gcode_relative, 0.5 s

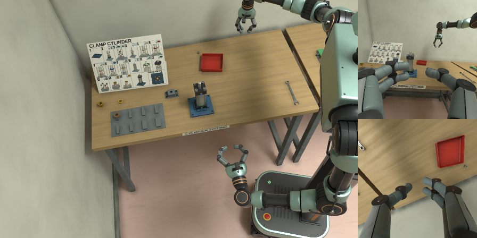R 429 -624 1101, 0 1 -100, 100 -8 0, 20, tips 0 -19 145, 12 18 147, -12 18 147. L 422 93 1081, 37 -92 10, -93 -37 0, 29, tips 0 24 129, 12 -23 131, -12 -23 131. Base. Camera 395 754 2317, 19 -52 -84, -97 -21 -9

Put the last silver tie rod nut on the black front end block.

T1 G91 G1 X-7.7 Y-33.1 Z3.8 A-0.4 B0.3 C13.1 S21.0
T2 G91 G1 X0.0 Y0.0 Z0.0 A0.0 B0.0 C0.0 S29.0
